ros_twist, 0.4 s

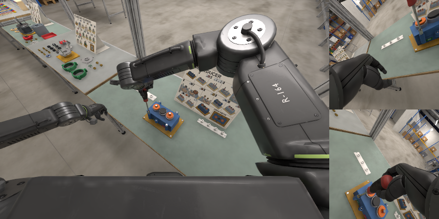R 498 101 1148, 0 0 -100, 97 -22 0, 23, tips 13 21 104, 20 57 105, 5 56 105, -9 35 48, -18 35 43. L 421 323 1043, 0 0 -100, -99 17 0, 10, tips 13 -24 105, 13 -56 106, 5 -37 62, -9 -34 55, -18 -33 50. Base. Head 0 56. Camera 125 2 1550, 56 0 -83, 0 -100 0

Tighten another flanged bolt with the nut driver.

right_twist: {linear: {x: 0.000, y: 0.001, z: 0.000}, angular: {x: 0.00, y: 0.00, z: 0.11}}
right_gripper: {position: 0.025}
right_thumb: {thumb_x: -0.006, thumb_y: -0.064, thumb_z: 0.022}
right_index: {index_x: 0.005, index_y: 0.037, index_z: 0.010}
right_middle: {middle_x: 0.001, middle_y: 0.032, middle_z: 0.012}
right_ring: {ring_x: -0.001, ring_y: -0.001, ring_z: -0.001}
right_little: {little_x: 0.000, little_y: 0.000, little_z: 0.000}
left_twist: {linear: {x: 0.000, y: 0.002, z: 0.000}, angular: {x: 0.00, y: 0.00, z: 0.00}}
left_gripper: {position: 0.010}
left_thumb: {thumb_x: 0.000, thumb_y: 0.000, thumb_z: 0.000}
left_index: {index_x: 0.000, index_y: 0.000, index_z: 0.000}
left_middle: {middle_x: 0.000, middle_y: 0.000, middle_z: 0.000}
left_ring: {ring_x: 0.000, ring_y: 0.000, ring_z: 0.000}
left_little: {little_x: 0.000, little_y: 0.000, little_z: 0.000}
cmd_vel: {linear: {x: 0.000, y: 0.000}, angular: {z: 0.000}}
head: {pan: 0.00, tilt: 0.00}
